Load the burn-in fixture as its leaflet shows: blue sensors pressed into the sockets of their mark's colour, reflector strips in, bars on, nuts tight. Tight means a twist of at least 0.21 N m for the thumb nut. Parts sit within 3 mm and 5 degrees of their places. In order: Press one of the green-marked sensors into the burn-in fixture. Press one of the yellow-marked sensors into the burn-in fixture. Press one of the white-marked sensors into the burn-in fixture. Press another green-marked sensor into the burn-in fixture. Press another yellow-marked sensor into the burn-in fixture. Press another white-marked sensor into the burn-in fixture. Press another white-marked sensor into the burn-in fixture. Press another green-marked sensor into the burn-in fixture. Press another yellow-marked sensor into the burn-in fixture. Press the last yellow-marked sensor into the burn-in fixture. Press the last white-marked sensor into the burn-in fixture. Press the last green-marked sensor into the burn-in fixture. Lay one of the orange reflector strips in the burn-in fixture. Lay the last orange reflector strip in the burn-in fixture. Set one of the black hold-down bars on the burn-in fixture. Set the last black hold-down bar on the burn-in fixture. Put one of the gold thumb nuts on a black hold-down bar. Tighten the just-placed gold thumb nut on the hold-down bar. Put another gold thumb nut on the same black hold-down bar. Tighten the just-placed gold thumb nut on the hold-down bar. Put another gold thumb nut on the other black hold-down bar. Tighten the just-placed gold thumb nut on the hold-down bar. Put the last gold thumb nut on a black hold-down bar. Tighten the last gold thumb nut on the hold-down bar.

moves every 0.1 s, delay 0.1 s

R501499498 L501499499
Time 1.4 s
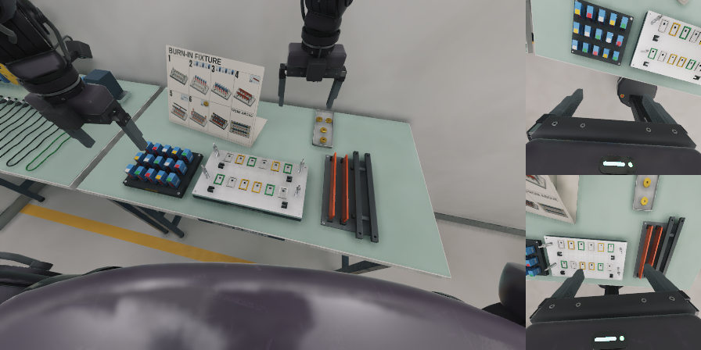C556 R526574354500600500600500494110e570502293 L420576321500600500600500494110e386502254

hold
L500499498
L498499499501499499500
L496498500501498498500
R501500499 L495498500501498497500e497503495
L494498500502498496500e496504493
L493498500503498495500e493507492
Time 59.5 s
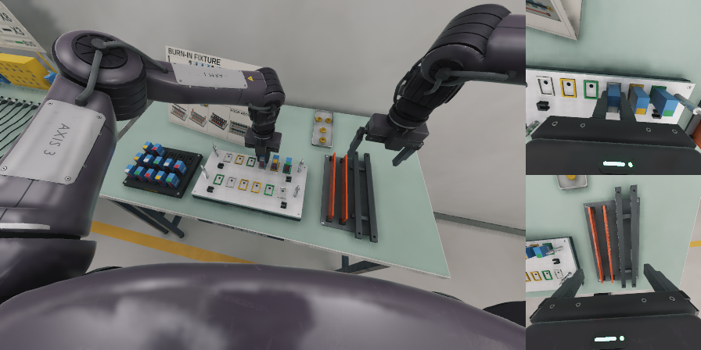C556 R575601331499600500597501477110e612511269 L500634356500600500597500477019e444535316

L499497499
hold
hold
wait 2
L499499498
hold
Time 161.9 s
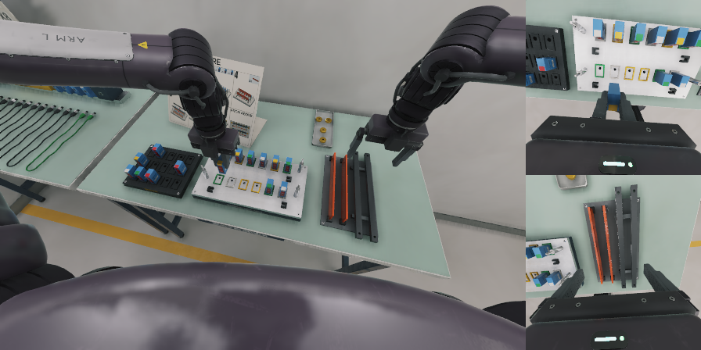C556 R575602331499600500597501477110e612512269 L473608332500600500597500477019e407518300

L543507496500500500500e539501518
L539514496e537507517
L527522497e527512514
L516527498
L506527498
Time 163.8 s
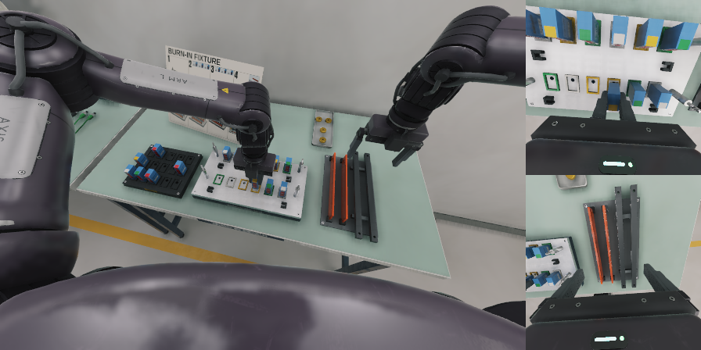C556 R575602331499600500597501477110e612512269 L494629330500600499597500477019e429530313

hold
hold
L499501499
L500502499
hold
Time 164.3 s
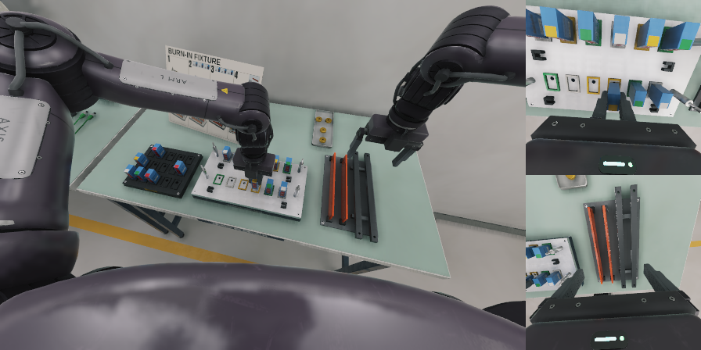C556 R575602331499600500597501477110e612512269 L494630330500600499597500477019e428530313

L499501500
L499501499
L499501499
hold
hold
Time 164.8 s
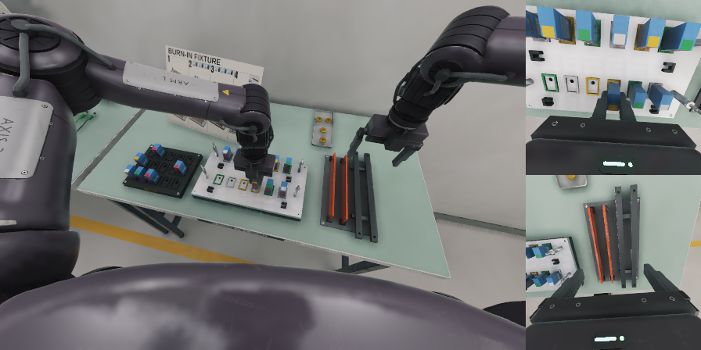C556 R575602331499600500597501477110e612512269 L494630330500600499597500477019e429530313

L499500498
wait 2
L499499499
L499500499
L499501499
L499502499
L499503499
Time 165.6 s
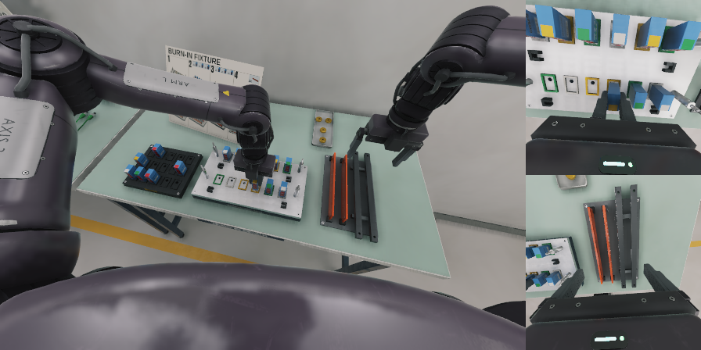C556 R575602331499600500597501477110e612512269 L494631330500600499597500477019e429531313

L499503499
L499503499
hold
hold
L499502499
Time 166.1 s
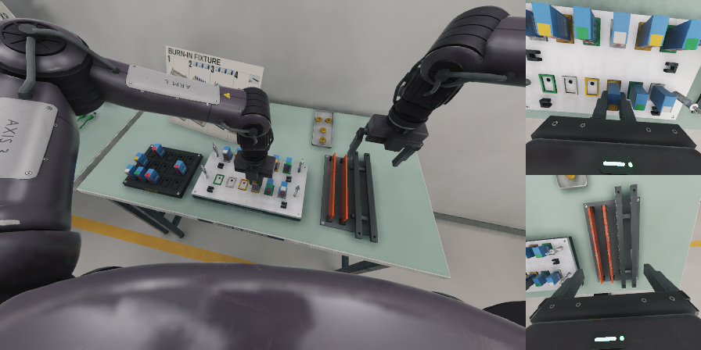C556 R575602331499600500597501477110e612512270 L494632330500600500597500477019e429531314

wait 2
L499502499
L498502499
L498503499
hold
L498502499
hold
L498503499
hold
L498504499
L498505499
L498506499500500500500
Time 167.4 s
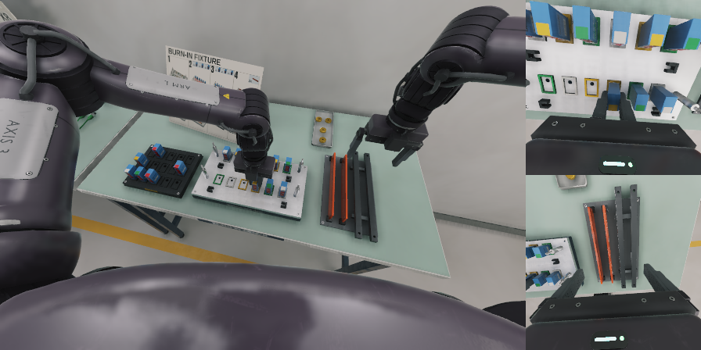C556 R575602332499600500597501477110e612512270 L494633331500600500597500477019e429532314

L498506499
L498506499
L498506499
L498508499
hold
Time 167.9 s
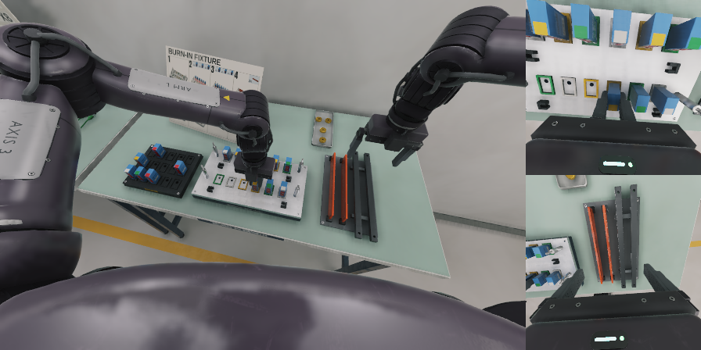C556 R575602332499600500597501477110e612512270 L494634331500600500597500477019e429533314

L498509499
L498510499
hold
hold
L498510498
L499500500
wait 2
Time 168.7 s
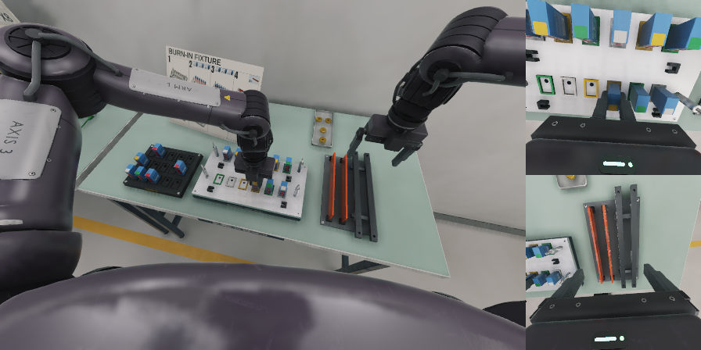C556 R575602332499600500597501477110e612512270 L494634331500600499597500477019e429533314

hold
hold
L499499500
L499497500
hold
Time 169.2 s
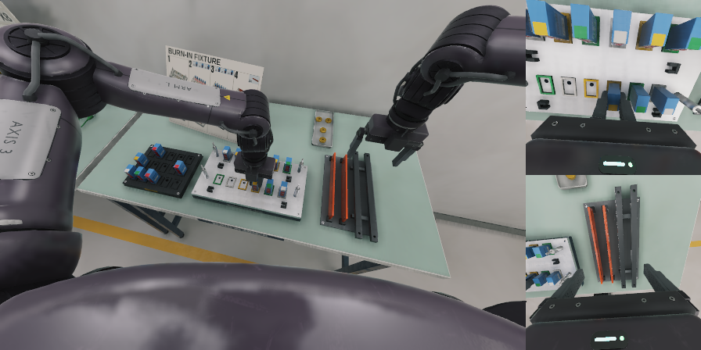C556 R575602331499600500597501477110e612512270 L494634330500600499597500477019e429533314

hold
hold
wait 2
L499499499500500500500
hold
hold
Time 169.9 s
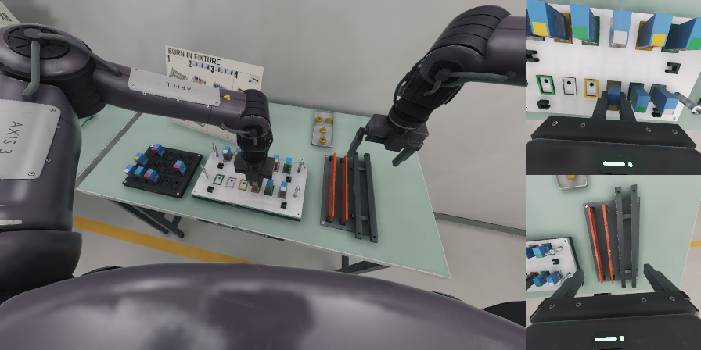C556 R575602331499600500597501477110e612512269 L494634330500600499597500477019e429533314

hold
hold
hold
hold
hold
L499499499500500500515
L499499499500500500512
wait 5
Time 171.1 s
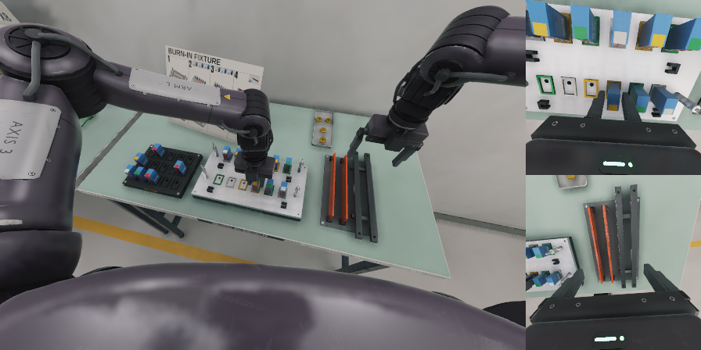C556 R575602331499600500597501477110e612512269 L494633330500600499597500477031e429533314

hold
L499495499501500500500
L499489500
L499483500
L499479499
L496473499
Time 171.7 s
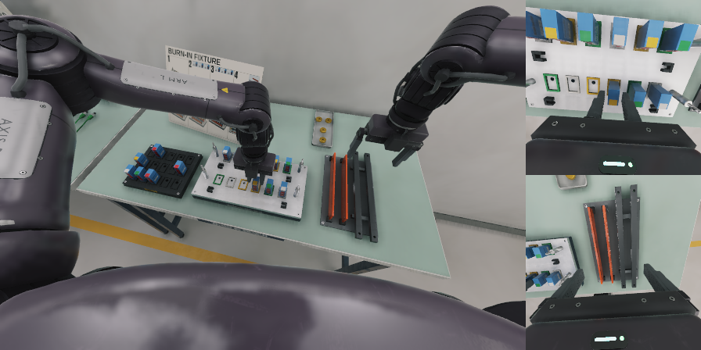C556 R575602331499600500597501477110e612512269 L494628331500600500597500477031e428531313

L492469500
L479471504e481484490
L465476507e471486486
L458486510e467493485
L455496511500500500500e469499486
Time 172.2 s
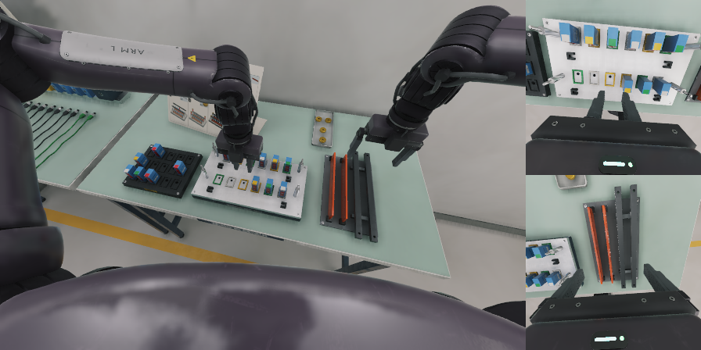C556 R575602331499600500597501477110e612512269 L483613333500600500597500477031e419522308

L454499512e470501486
L453500511e471502485
L455500510e473503484
L456500510501500500500e476504484
L455500511e479504485
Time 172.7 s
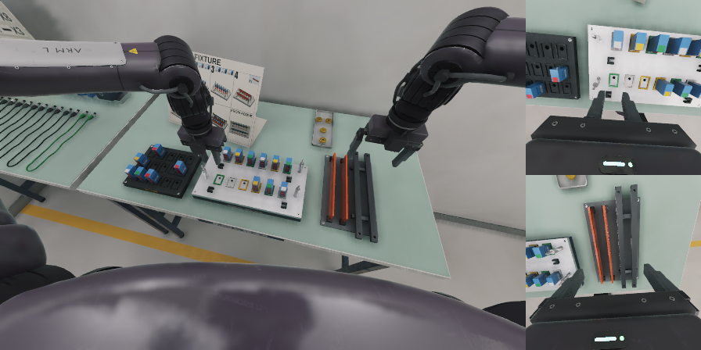C556 R575602331499600500597501477110e613512269 L458614340500600500597500477031e402523299

L455500512e482504486
L455500511e484504486
L454500510e486504487
L454499511
L455499511
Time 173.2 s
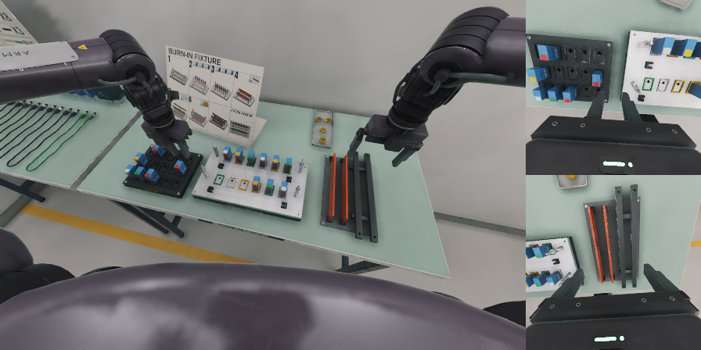C556 R575602331499600500597501477110e613512269 L433614346501600500597499477031e390526289

L455499510
L455499509
L455499510e497501496
L455499512e500499500
L456500512e502501503
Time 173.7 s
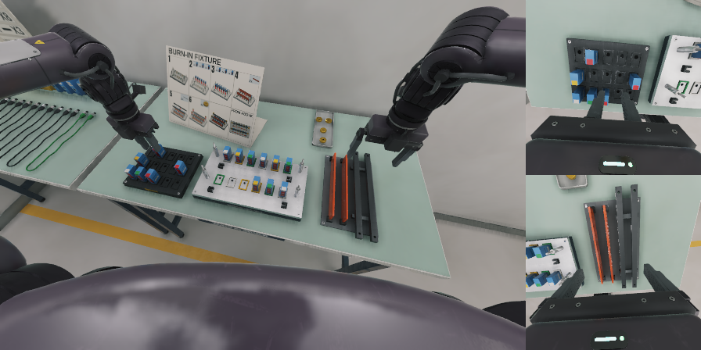C556 R575602331499600500597501477110e613512270 L407614353501600500597499477031e385528284

L458503511e504502506
L464509509
L472516506
L482521502
L491522501
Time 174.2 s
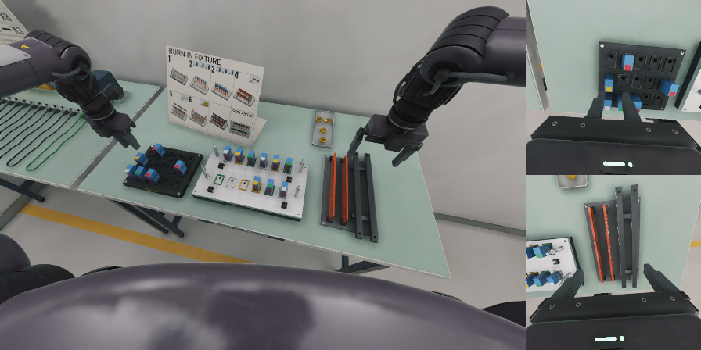C556 R575602331499600500597501477110e613512269 L388620358501600500597499477031e386530285

L497519500e501513506
L500515499
L501510499
L502505500
L501501499
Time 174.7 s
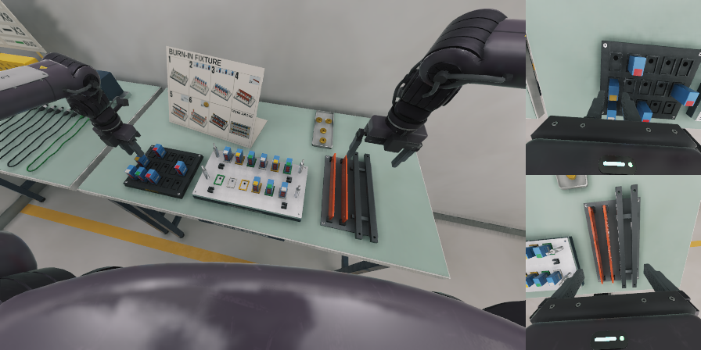C556 R575602331499600500597501477110e613512270 L386629358500600500597500477031e386536287

hold
hold
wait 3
L502499498
L503499498
hold
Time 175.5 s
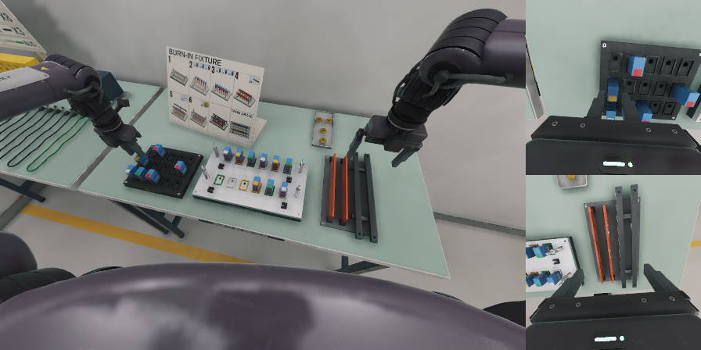C556 R575602331499600500597501477110e613512270 L387630358500600500597500477031e386536287

hold
hold
L500501499
L500503499
L500506498
L500509498
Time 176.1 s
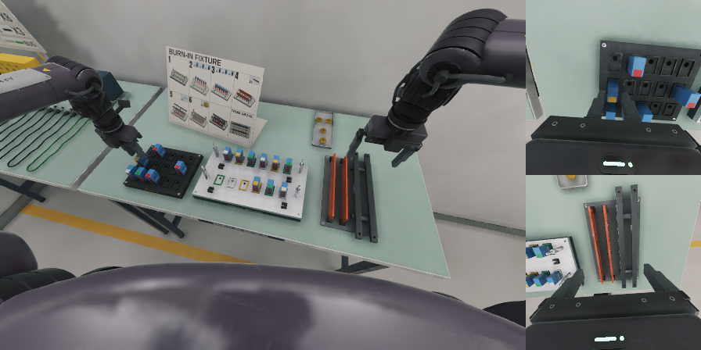C556 R575602331499600500597501477110e613512270 L386631358500600500597500477031e386536287

L500511498500499500500e502510504
L500511499e502511504
L500509498
L500506499
L500504499
